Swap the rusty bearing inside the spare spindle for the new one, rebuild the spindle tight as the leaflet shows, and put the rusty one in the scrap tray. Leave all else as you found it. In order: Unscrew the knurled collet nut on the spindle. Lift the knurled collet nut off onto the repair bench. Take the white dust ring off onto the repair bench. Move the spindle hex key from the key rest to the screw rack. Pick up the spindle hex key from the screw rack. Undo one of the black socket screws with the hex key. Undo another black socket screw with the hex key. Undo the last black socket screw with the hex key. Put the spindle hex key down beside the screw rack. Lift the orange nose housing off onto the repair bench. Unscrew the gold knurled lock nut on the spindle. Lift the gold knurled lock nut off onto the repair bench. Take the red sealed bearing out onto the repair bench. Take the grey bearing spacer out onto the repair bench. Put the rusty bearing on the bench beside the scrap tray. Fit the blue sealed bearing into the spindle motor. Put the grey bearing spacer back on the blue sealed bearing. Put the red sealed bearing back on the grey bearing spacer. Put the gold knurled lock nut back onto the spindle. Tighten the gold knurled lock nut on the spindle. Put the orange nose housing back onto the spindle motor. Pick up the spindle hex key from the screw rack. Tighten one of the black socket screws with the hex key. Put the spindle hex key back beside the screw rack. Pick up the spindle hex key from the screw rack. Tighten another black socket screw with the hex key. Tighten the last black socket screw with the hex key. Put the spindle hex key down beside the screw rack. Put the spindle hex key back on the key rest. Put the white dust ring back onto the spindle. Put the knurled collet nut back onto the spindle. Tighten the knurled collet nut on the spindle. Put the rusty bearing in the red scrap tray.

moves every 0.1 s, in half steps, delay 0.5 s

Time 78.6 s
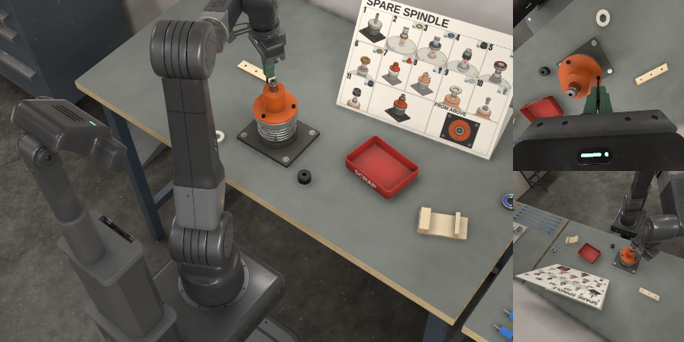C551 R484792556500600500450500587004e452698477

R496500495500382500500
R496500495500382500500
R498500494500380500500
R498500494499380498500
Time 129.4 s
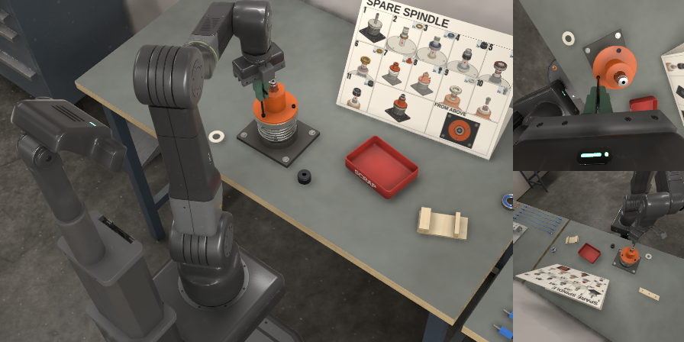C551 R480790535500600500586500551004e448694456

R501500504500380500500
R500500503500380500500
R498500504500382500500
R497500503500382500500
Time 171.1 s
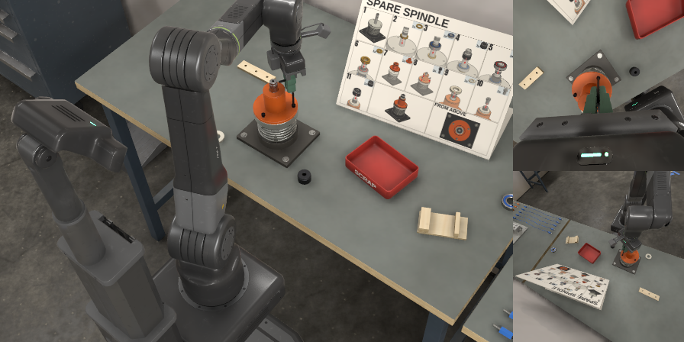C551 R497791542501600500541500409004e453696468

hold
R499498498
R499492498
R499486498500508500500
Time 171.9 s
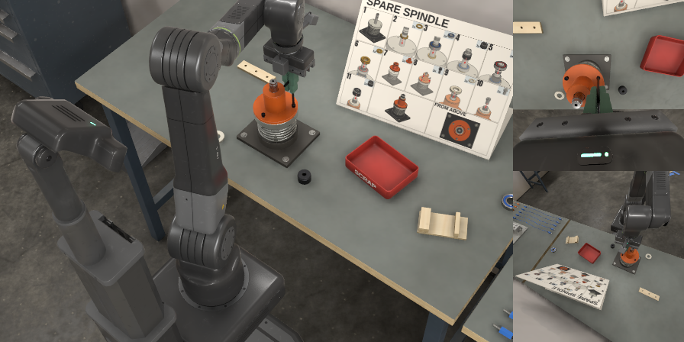C551 R497791542501600501582500442004e454696468

R500498503500618500500
R500498503500618500500
R500500503500618500500
R503500503500618500500
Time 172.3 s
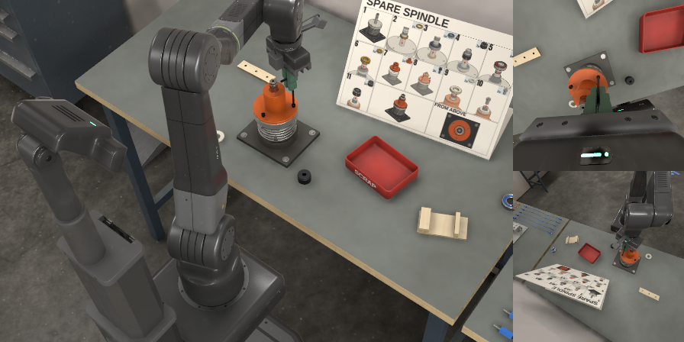C551 R497789542501600500548500412004e453696468

R504500502500620500500
R504498502500620500500
R504498499500618500500
R504498499500618500500
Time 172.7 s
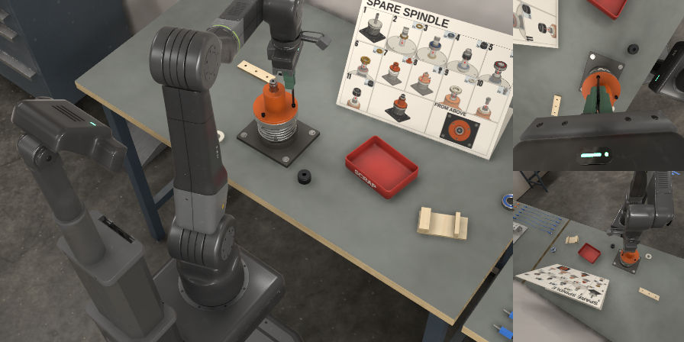C551 R497789543501600500463500407004e454696469

R504500499500618500500
R506500498500618500500
R505498496500618500500
R503498495500620500500
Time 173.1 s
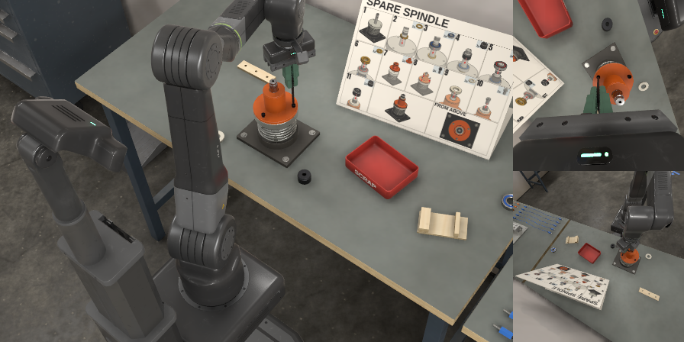C551 R497789544500600499408500460004e454696470

R500498494500620500500
R500500494500618500500
R500498494500618500500
R499498493500618500500
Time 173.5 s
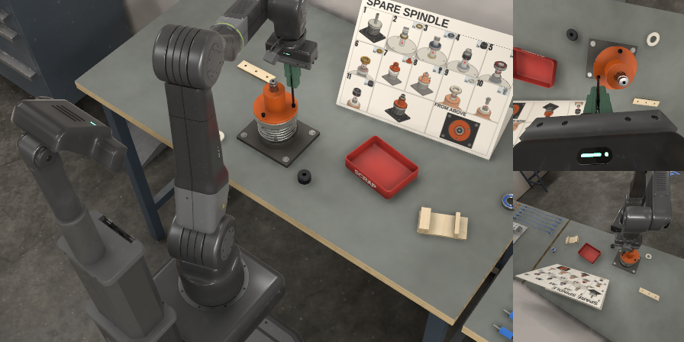C551 R499789544499600499416500555004e455696470

R499498493500618500500
R498500494500618500500
R496500495500618500500
R496500495499610498500
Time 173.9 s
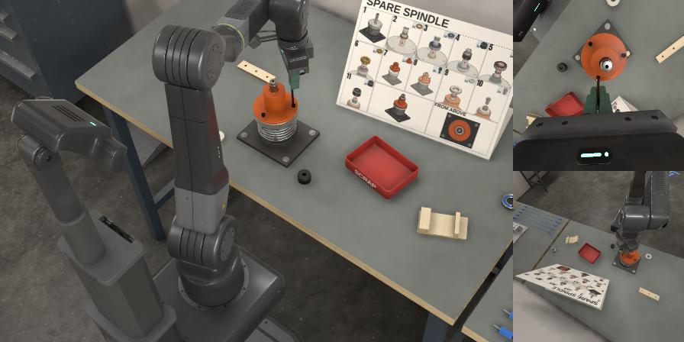C551 R499789543499600500489500599004e455696470

R496498495499570498500
R497498497502526499500
hold
R500500500500500500500
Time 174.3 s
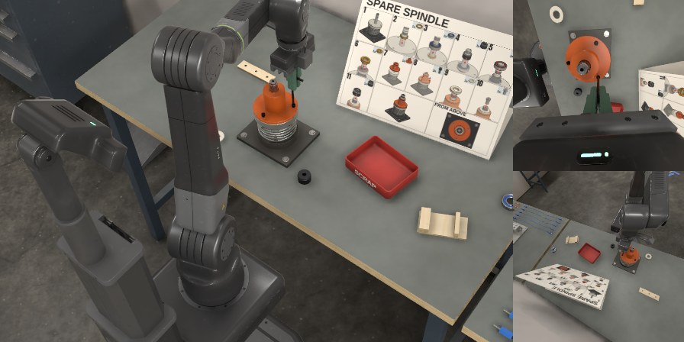C551 R499789542499600501570500572004e454696469

R500500500
hold
R500506497
R500514497500494500500
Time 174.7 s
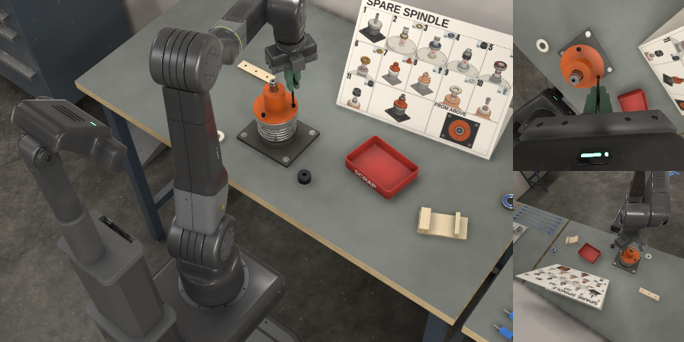C551 R498789541500600501593500536004e454696468

R500512500500452500500
R504504502500408500500
R503500503500386500500
R503500503500380500500
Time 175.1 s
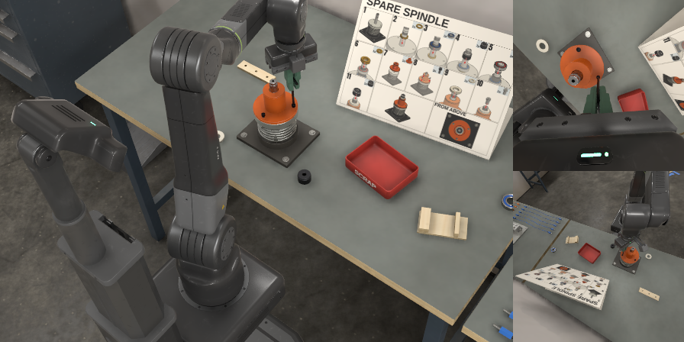C551 R498789542500600501593500537004e454696468

R501500504500380500500
R501500504500382500500
R500500503500382500500
R498500504500382500500
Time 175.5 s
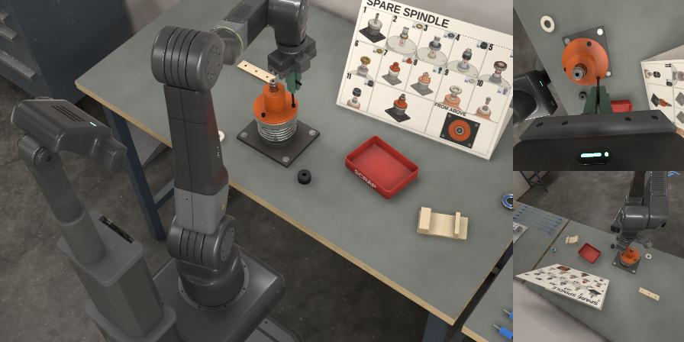C551 R499791542499600500568500573004e454696469

R497500503500382500500
R497500503500380500500
R496500501500380500500
R496500501500382500500
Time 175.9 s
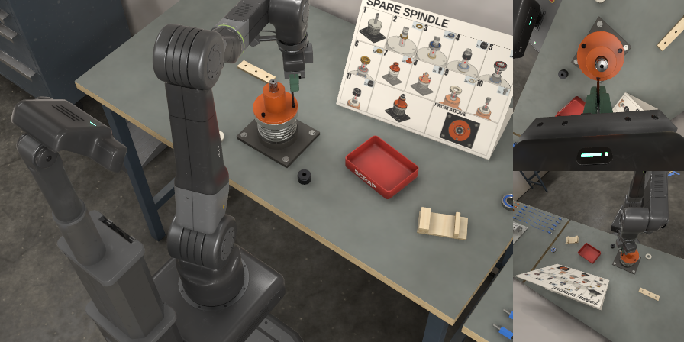C551 R499791543499600500486500599004e455696470

R494500500500382500500
R496500498500382500500
R495500497500382500500
R496500495500382500500
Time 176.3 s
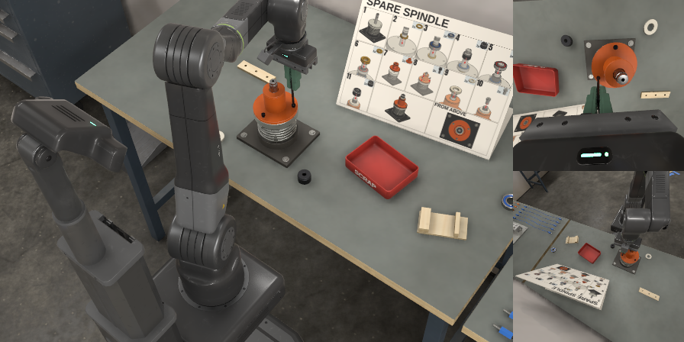C551 R498791544500600499414500552004e455697471

R496500495500382500500
R498500494500382500500
R498500494500380500500
R500500494500380500500
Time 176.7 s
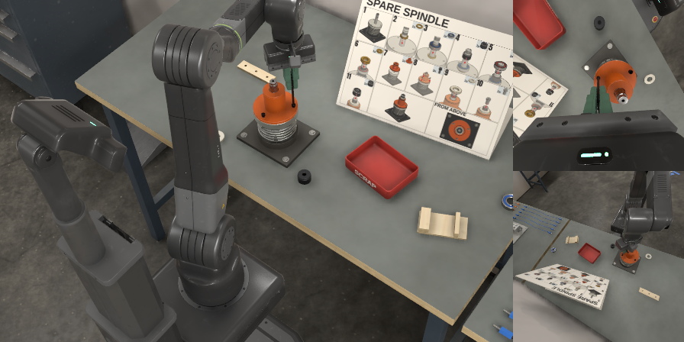C551 R497791544501600499403500478004e454696471

R500500494500382500500
R500500494500382500500
R502500496500382500500
R503500495500390500500
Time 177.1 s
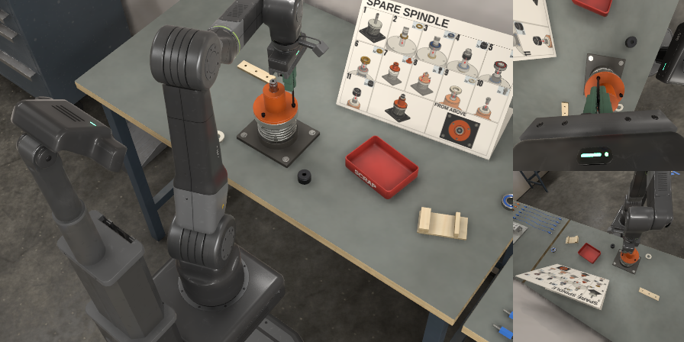C551 R497791543501600500465500406004e454696469

R502500496500430500500
R500500497500474500500
R500500500500496500500
hold
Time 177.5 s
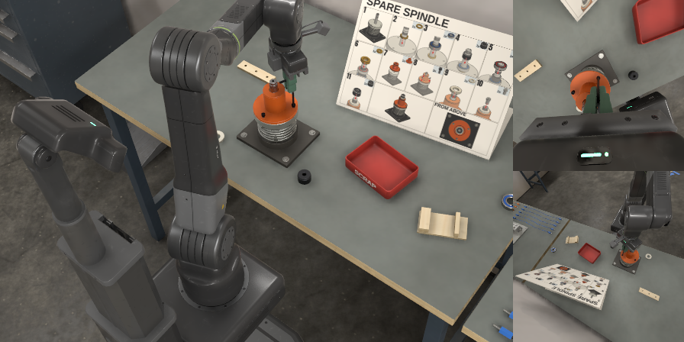C551 R497791542501600500541500409004e454696468

hold
R499492498
R499486498500508500500
R498488501502548499500
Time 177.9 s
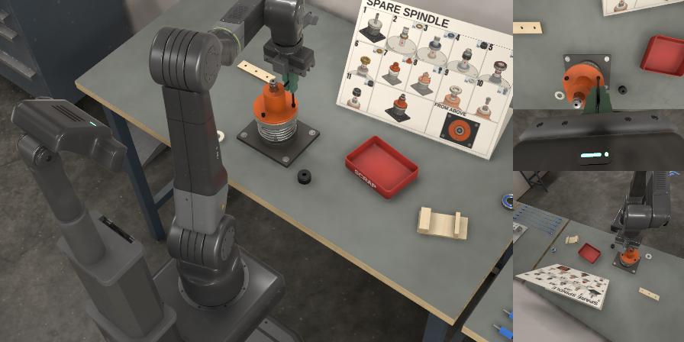C551 R497791542500600501582500442004e454696468

R497496503502592499500
R497498503500614500500
R498498501500618500500
R500500503500618500500
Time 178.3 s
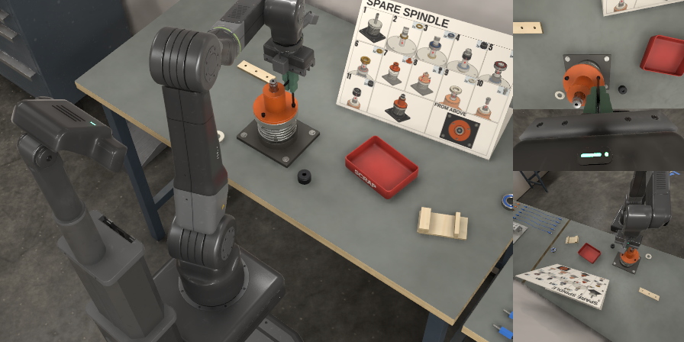C551 R497790542500600500581500441004e454696468

R501500504500618500500
R501498504500618500500
R503498503500618500500
R503500500500620500500
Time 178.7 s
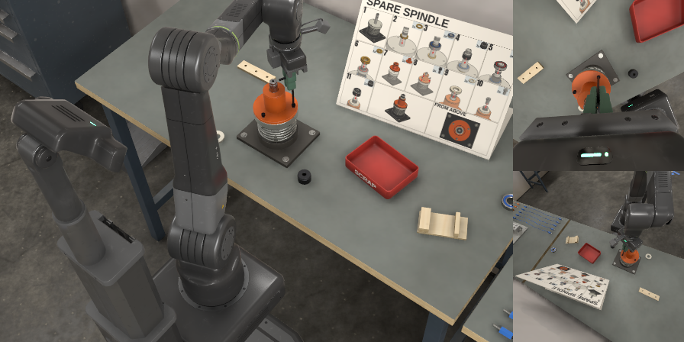C551 R497789542501600500527500404004e453696468

R504500502500620500500
R506498500500618500500
R504498499500618500500
R503498497500618500500
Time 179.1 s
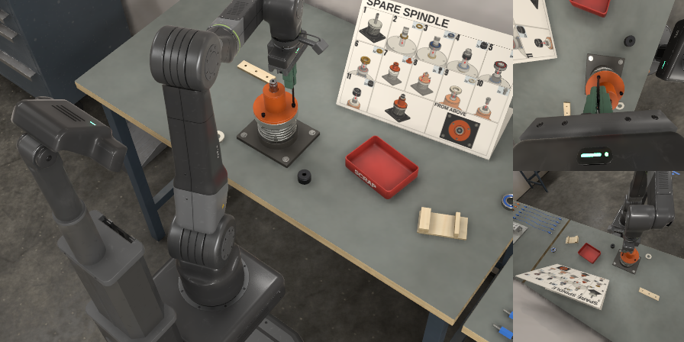C551 R497789543501600500452500412004e454696469

R505500496500618500500
R505500496502618499500
R503498495502620499500
R502498493500620500500
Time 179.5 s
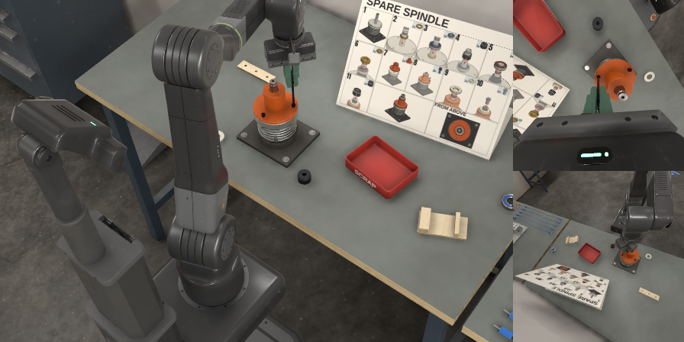C551 R498789544500600499402500481004e454696470

R502498493500618500500
R500500494500618500500
R498498494500618500500
R498498494500618500500
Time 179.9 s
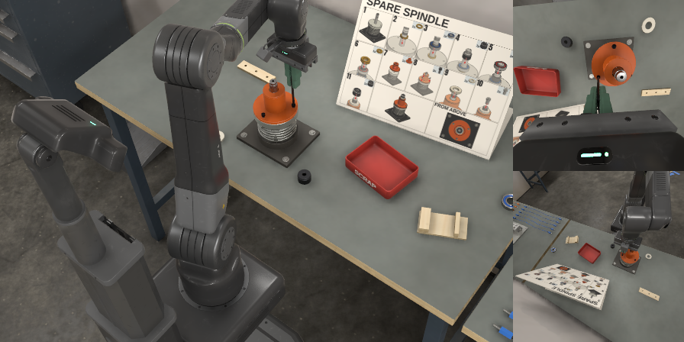C551 R499789544500600499423500564004e455696470

R498500494500618500500
R496500495502618499500
R496498495502610499500
R496498495500570500500
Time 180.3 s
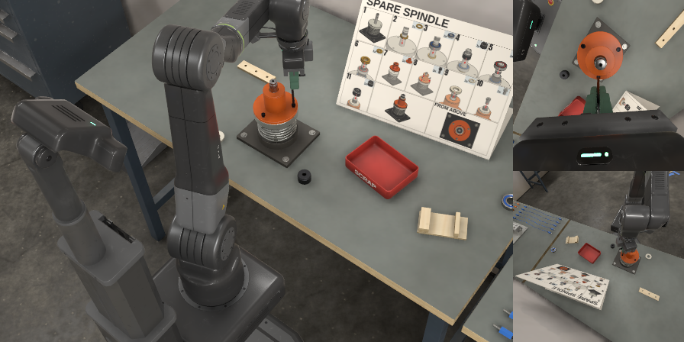C551 R499789542499600500512500599004e455696470

R499500498500526500500
hold
R499500498500500500500
hold
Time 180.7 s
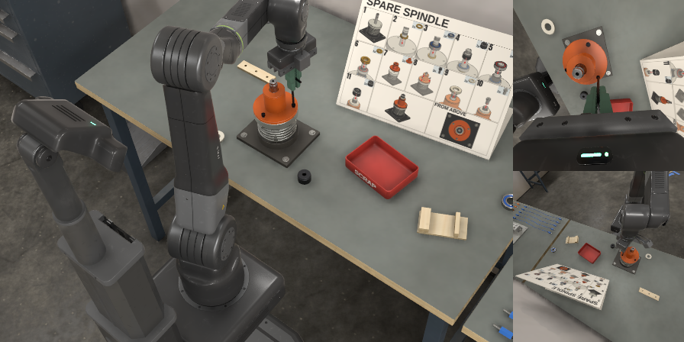C551 R499789542499600501577500563004e454696468

R500506497
R500512497500492500500
R502510499500452500500
R503504500500408500500
R503500503500386500500
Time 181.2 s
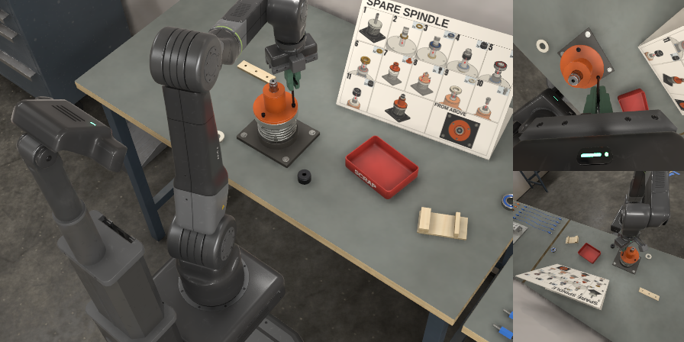C551 R498789542500600501593500536004e454696468

R503500503500382500500
R501500504500380500500
R500500503500382500500
R500500503500382500500
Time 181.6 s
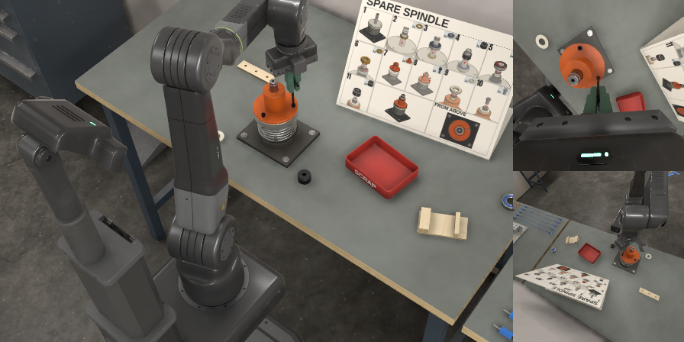C551 R498791541500600501587500550004e454696468

R498500504500382500500
R497500503500380500500
R496500501500380500500
R496500501500382500500
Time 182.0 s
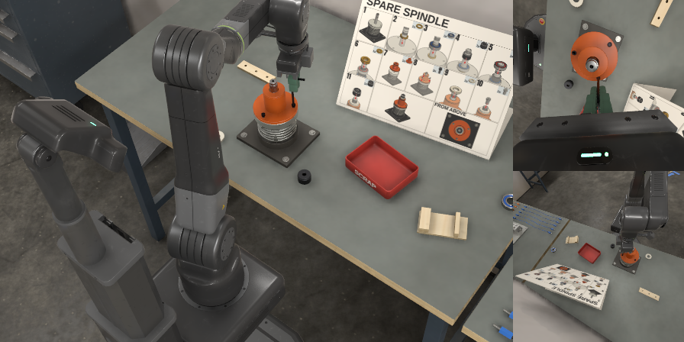C551 R499791542499600500519500598004e455696470

R494500500500382500500
R494500500500382500500
R496500498500382500500
R495500497500382500500
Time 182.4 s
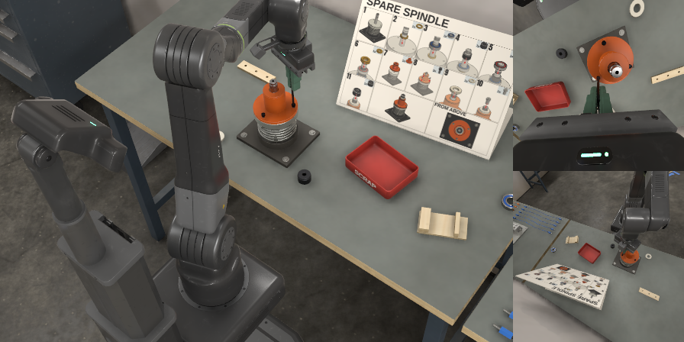C551 R499791543500600499436500577004e455697471

R495500497500382500500
R496500495500380500500
R498500494500380500500
R498500494500382500500
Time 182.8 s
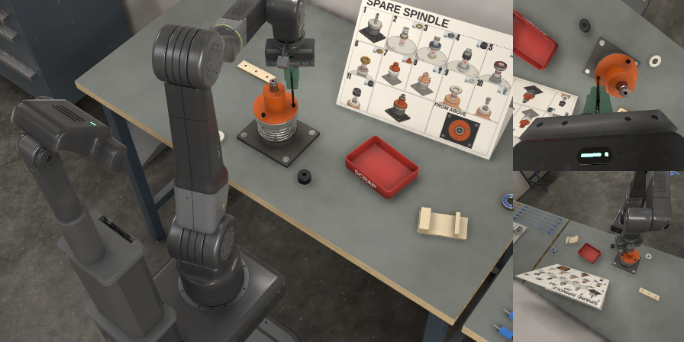C551 R498791544500600499400500500004e454696471

R498500494500382500500
R499500493500382500500
R500500494500382500500
R502500493500382500500
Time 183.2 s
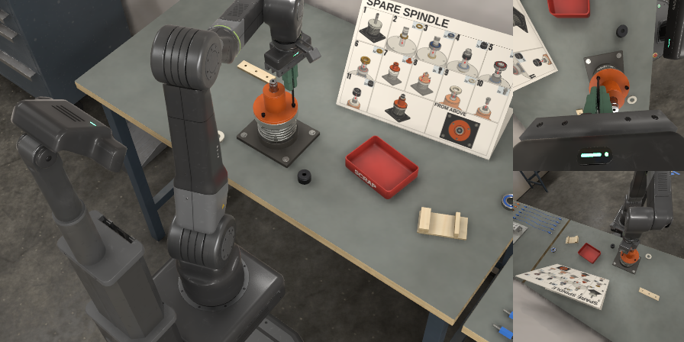C551 R497791543501600500437500422004e454696470

R503500495500390500500
R502500496500430500500
hold
R499500498500496500500
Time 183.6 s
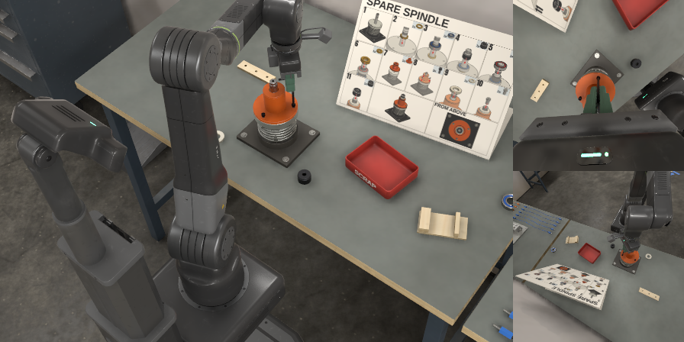C551 R497791542501600501520500402004e453696468

hold
hold
R499492498
R499486498498506501500
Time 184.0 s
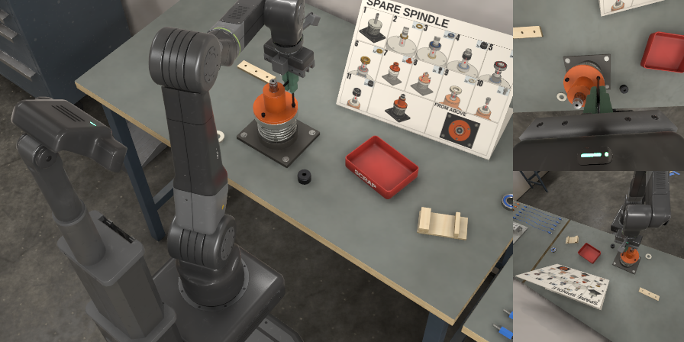C551 R497791542500600501580500440004e453696468

R498486501500540500500
R498496501500578500500
R498498501500596500500
R497498503500598500500
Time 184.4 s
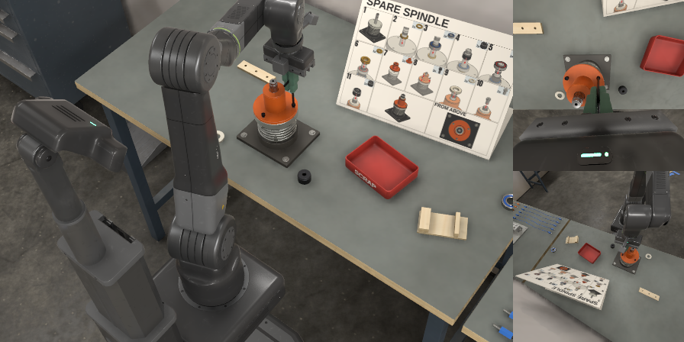C551 R497791542501600501581500442004e453696468

R498498504500598500500
R500500503500592500500
R500500500500558500500
hold
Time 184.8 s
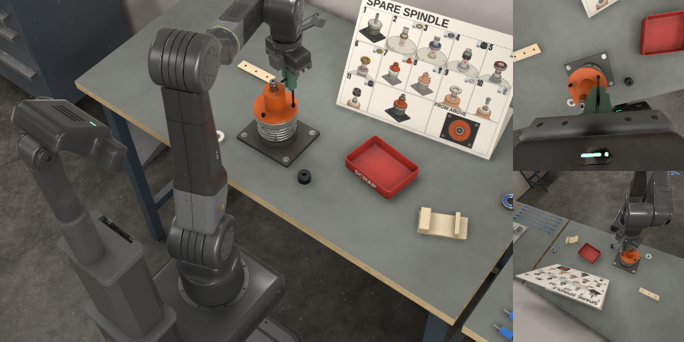C551 R497789542500600500553500416004e453696467

R499498498500504500500
hold
hold
R502508499
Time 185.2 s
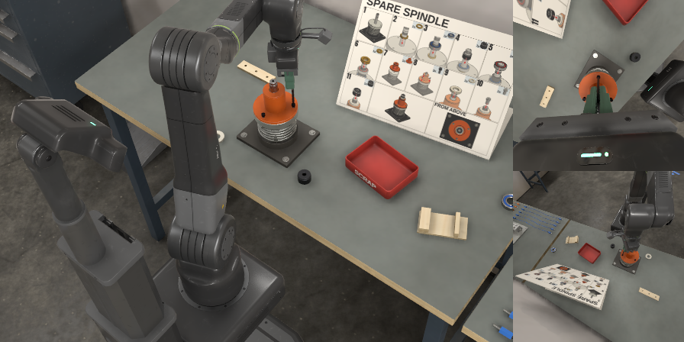C551 R497789543501600500488500401004e453696468

R502516499500494500500
R500512497500464500500
R499502496500432500500
R500502494502418499500
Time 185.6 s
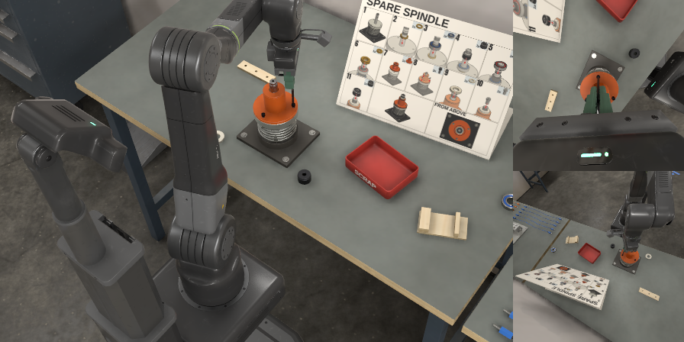C551 R496789543501600500484500401004e453696468

R500502494502420499500
R500502497500450500500
R499500498498482501500
hold
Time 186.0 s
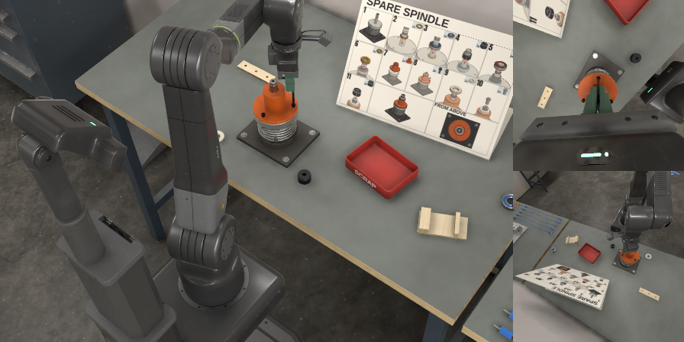C551 R497791543501600500502500400004e454696469

hold
R498482501500506500500
R496464508500516500500
R489462533502534499500
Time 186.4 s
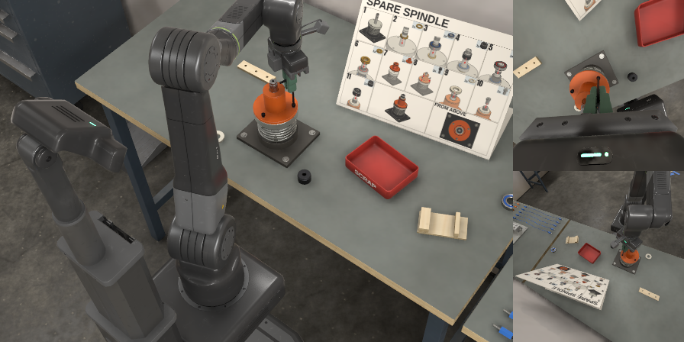C551 R497791542501600500546500411004e453696468

R480476556500554500500
R472494579500576500500
R468508590500592500500
R468518590500598500500
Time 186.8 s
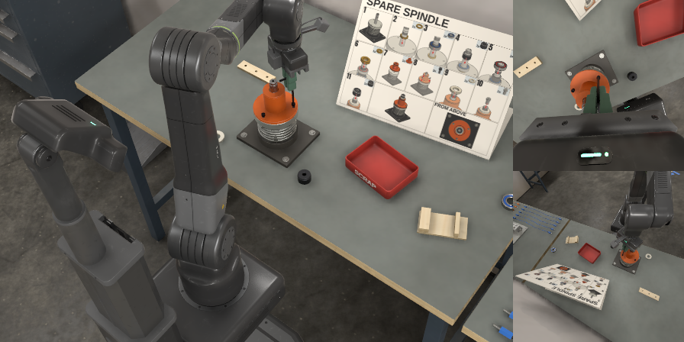C551 R496788543501600500543500410004e453696468

R470522583503600500500
R471524577503600500500
R473526573500602500500
R474530572500602500500
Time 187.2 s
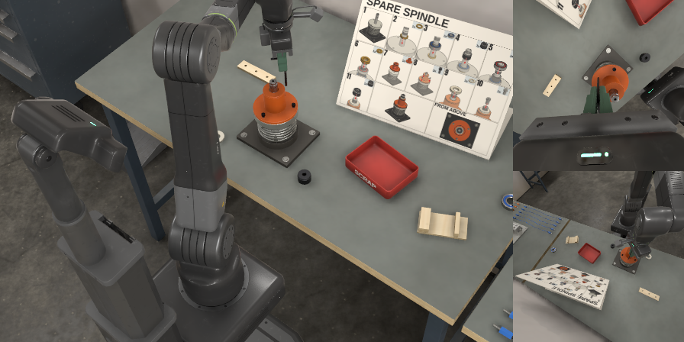C551 R493784553501600500508500400004e454697474

R474532572502600499500
R473536573503600500500
R473542573503602500500
R472550576501602502500
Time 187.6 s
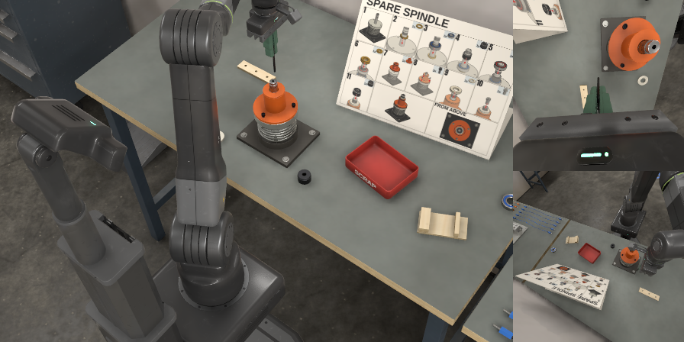C551 R485790574501600499432500427004e454703490

R473556573500596500500
R477560559502582499500
R484560540503562500500
R493550519503536500500
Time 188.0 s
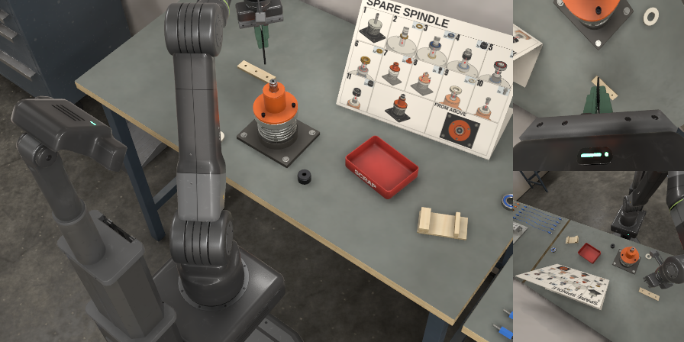C551 R479798590500600499400500494004e453711505

R498540504
R500520497500502500500
hold
R500498497
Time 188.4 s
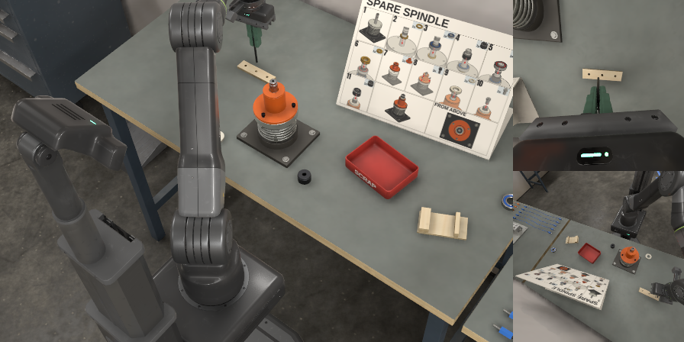C551 R474810605500600499417501556004e452722519

hold
hold
hold
R500496497
